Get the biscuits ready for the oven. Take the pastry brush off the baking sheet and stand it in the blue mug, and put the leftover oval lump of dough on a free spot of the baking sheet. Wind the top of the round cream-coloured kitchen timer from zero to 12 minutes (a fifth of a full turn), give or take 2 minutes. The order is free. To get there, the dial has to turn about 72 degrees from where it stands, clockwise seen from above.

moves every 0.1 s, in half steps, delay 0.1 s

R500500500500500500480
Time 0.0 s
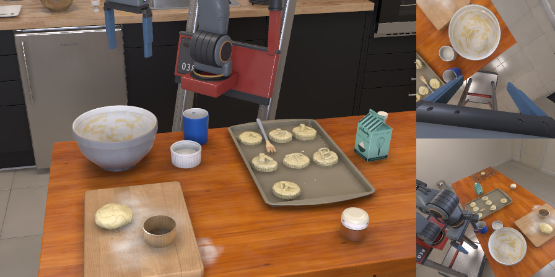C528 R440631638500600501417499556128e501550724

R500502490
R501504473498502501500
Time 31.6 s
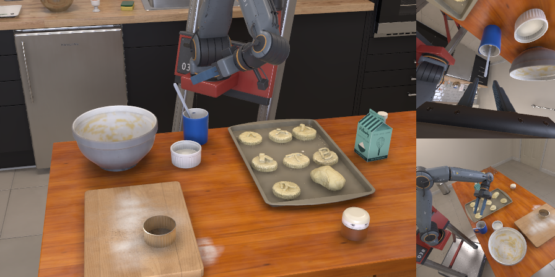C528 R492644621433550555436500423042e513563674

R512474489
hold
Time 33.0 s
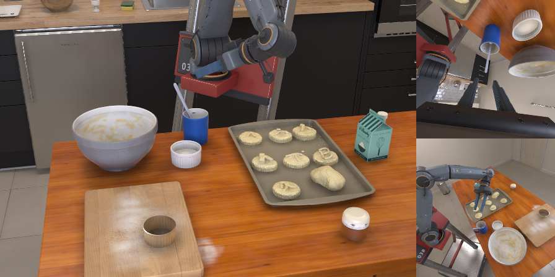C528 R495639619433549556436500423042e515563674

hold
hold
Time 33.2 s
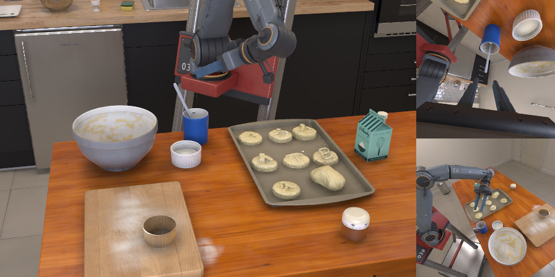C528 R495639619433549556436500423042e515563674

done
